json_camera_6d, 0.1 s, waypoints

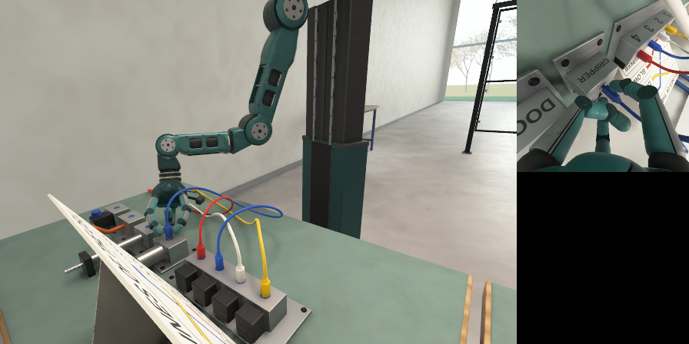R -220 146 647, 19 73 -65, 10 -67 -73, 30, tips 0 29 105, 18 10 152, -17 10 153. Base. Camera 387, -4 -95 -30
{"arm": {"position": [-0.220, 0.146, 0.647], "rotation": [0.977, -0.070, 0.201, 0.102, -0.675, -0.731], "gripper": 0.030, "thumb": [0.000, 0.029, 0.105], "index": [0.018, 0.010, 0.152], "middle": [-0.017, 0.010, 0.153]}, "base": [0.000, 0.000, 0.000]}

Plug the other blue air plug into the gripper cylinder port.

{"arm": {"position": [-0.220, 0.139, 0.642], "rotation": [0.978, -0.074, 0.196, 0.096, -0.674, -0.732], "gripper": 0.030, "thumb": [0.000, 0.030, 0.106], "index": [0.018, 0.010, 0.152], "middle": [-0.018, 0.011, 0.152]}, "base": [0.001, 0.000, 0.000]}
